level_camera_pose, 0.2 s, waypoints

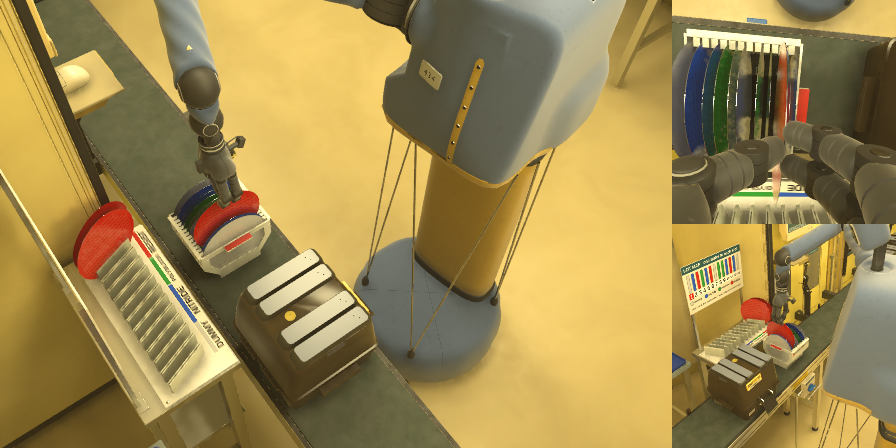R -254 1511 1072, 5 100 -7, 61 -9 -79, 0, tips 0 -10 175, 15 8 177, -15 8 177. Base. Camera 1811, 1 84 55, 100 -2 0
R437878518505600493561491421000t500500500i500500500m500500500 B500500500

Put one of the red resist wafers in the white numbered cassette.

R437884518504600493560492420000t500514493i500490496m500488495
